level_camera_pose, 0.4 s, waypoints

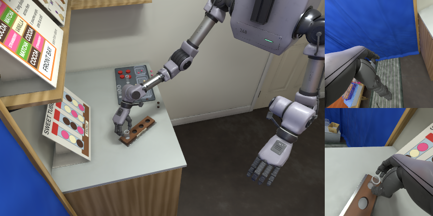R -201 969 818, 13 98 -12, -63 -1 -78, 38, tips 15 20 124, 23 74 126, 5 73 125, -11 40 65, -27 38 59. L 354 726 449, 0 100 0, 72 0 69, 96, tips 15 12 123, 26 -105 124, 5 -106 125, -16 -106 122, -40 -102 103. Base. Camera 1040, 0 70 72, 100 0 0
R450742454513598488437499422038t500500500i500500500m500500500r500500500l500500500 L588682362500600500572500569096t500500500i500500500m500500500r500500500l500500500 B500500500

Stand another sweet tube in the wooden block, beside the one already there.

R446734468511599489435499424038
